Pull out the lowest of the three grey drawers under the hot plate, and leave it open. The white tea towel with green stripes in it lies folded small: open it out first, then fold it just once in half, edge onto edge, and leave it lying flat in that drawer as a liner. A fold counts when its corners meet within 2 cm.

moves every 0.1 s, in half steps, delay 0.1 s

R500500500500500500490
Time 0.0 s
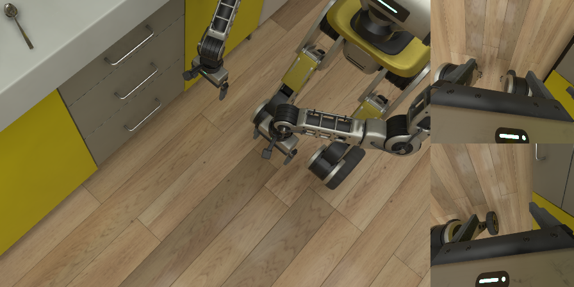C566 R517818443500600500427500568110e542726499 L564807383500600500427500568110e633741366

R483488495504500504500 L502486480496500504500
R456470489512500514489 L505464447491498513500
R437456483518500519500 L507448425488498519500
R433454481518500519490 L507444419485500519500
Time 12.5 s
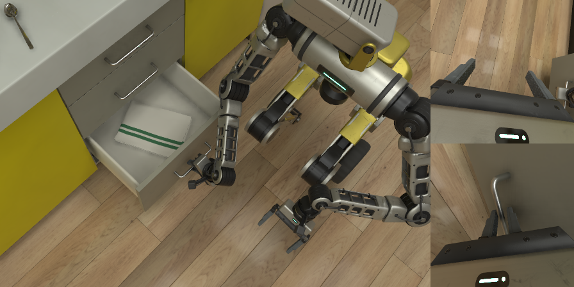C566 R504877396453576544444435552021e535811439 L569842323452580463428488568110e667803337

R514486485
R523468475499500499500
R526444472494500497500
R523422475489502498496
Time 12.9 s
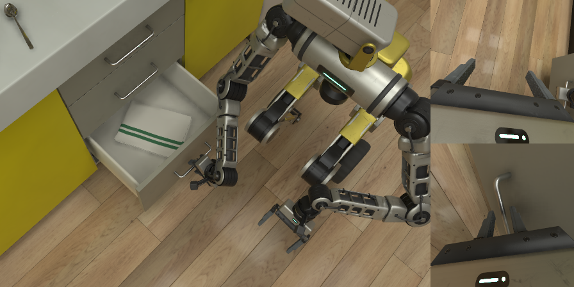C566 R507873392454577543444436553033e535811438 L569842323452580463428488568110e667803337

R511410488481504494500
R497410494477504492500e457484534
R493428499479504494500e418454527
R494444503486504495500e421450520
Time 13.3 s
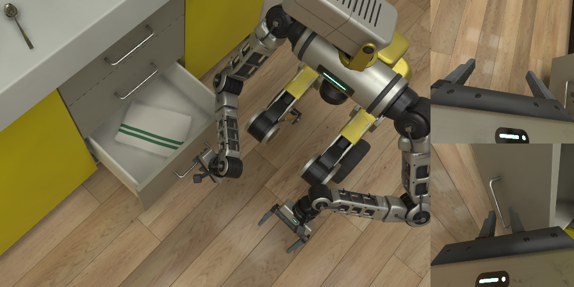C566 R509854389458585532442448563029e525807444 L569842323452580463428488568110e667803337

R495454506488504495500e443458518
R494452503487502493495e457466520
R490434505480504492500e457464531
R483420509474506490500e456462544
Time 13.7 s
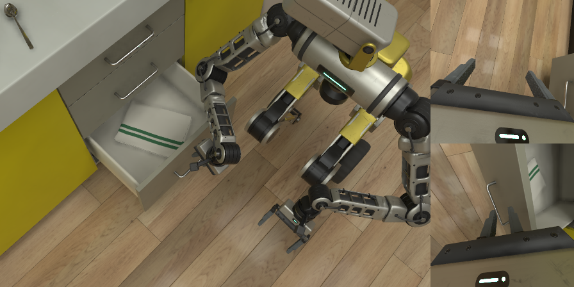C566 R508845390461589525442455568024e517800447 L569842323452580463428488568110e667803337

R467426524471506487500e449448567
R452446540473508485500e447434587
R441472555478508485500e463436602
R434494562481508485500
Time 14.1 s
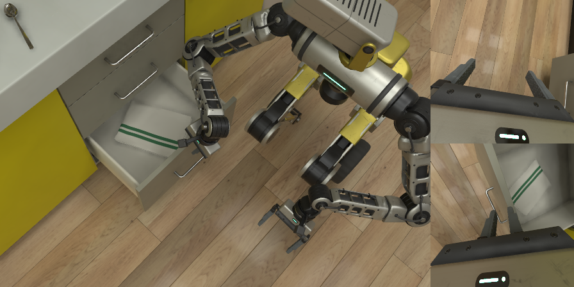C566 R500829396471596506442478579024e505786466 L569842323452580463428488568110e667803337

R432506565484506485500
R432508565483506486500
R434520562483508486500
R499498499499500501500
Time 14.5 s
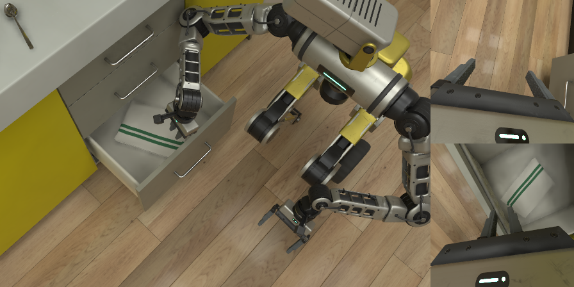C566 R490830406479598498444490582024e505781479 L569842323452580463428488568110e667803337

hold
R499502501500500500500
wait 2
R503500497
R507500493
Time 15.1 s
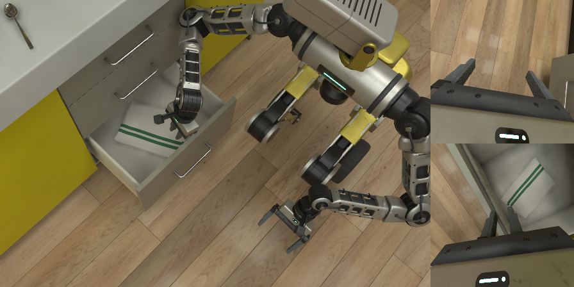C566 R490830405479598498443490582024e505781479 L569842323452580463428488568110e667803337

R512500490
R512500490
hold
hold
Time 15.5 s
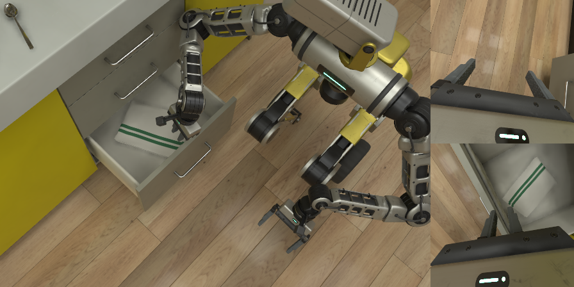C566 R492830403479598498444490582024e505782476 L569842323452580463428488568110e667803337

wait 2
R500500500
Re513522498
Re525544493
Re532554489
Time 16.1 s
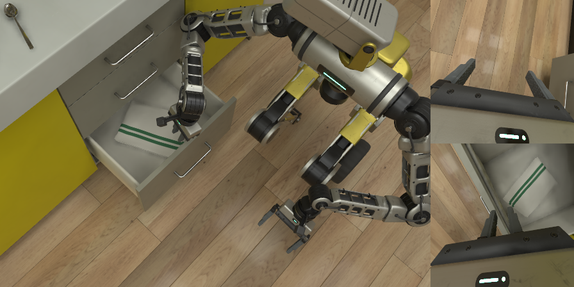C566 R492830403479598498444490582024e506784476 L569842323452580463428488568110e667803337

Re535552486
Re539552482
Re542552479
Re543550474
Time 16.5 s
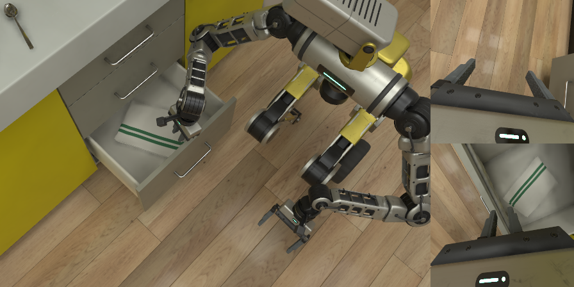C566 R492830403479598497443490582024e516798472 L569842323452580463428488568110e667803337

Re533536479
hold
hold
R477502492489504509500
